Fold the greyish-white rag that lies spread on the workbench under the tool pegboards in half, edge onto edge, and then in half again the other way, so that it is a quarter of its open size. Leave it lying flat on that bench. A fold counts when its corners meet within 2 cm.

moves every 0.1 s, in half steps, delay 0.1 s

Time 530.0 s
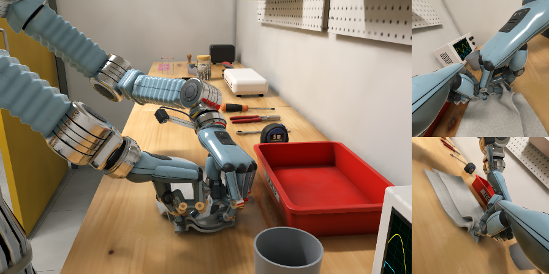C519 R488585391506599492585499552000t519580625i517600625m507566581r491562564l480561556e394498377 L503586395480597487448501585000t519422626i518403625m507435582r491437564l480439556e439540484

R496494499r499500496l500500497 L502494501r499500496l500500497
R496470499l500501497 L502470501502500501500r499500497l500500497
R496444499t499516493i504478494m501499496r500501497 L502440501500500500500m501501495r500499497l500499498
R496420499499502502500l500501498 L502414501496500499500i504522493l500499498
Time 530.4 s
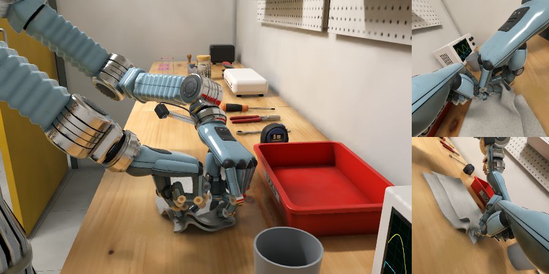C519 R488579391506599492586500552000t519579625i518599625m507565581r490562560l478562552e394491374 L503580395479597487448500586000t519422626i518403625m507435582r490438560l479439552e441538485

R496408499r500502498l500501498 L504402501491500496500r500498498l500499498
R498404495t499517492i504478493 L504400501481500494500
R498406495r499502499 L502400501474500496500t499480491r499498499
R498406495l501500500 L502400501472500495500
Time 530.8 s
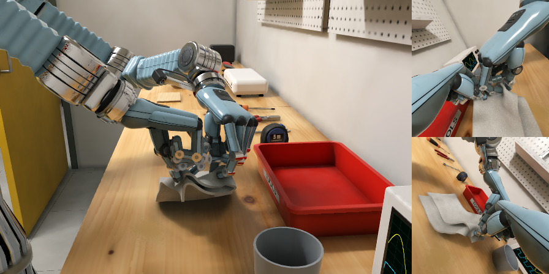C519 R488559390505599491586500551000t519579626i519599626m507565581r491564558l478563551e393472373 L503560394481595475449512585000t519422626i519403626m507435582r491436558l478438551e442536490

R498404495t499518492 L504400501472500495500
R498404495 L504402501472500495500
R498412495e487442510 L502408501474500494500
R500428496e490458509 L503422499478500496500
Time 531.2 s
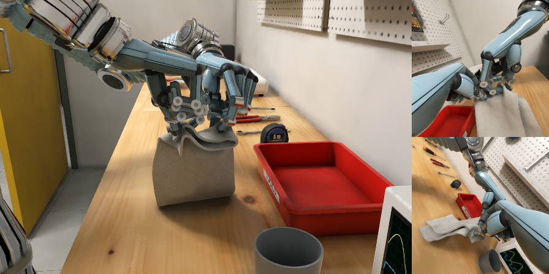C519 R488538389505599491586500551000t520579626i520599626m507566581r490564558l478563551e390457376 L503539393484589457449530581000t519422626i519404626m507435582r490435557l478438551e442535492

R500444496i502477492e493470508 L503438499484500498500
R499460497e494478509 L502454501488500497500
R498476499 L502470501492498499500
L502486501
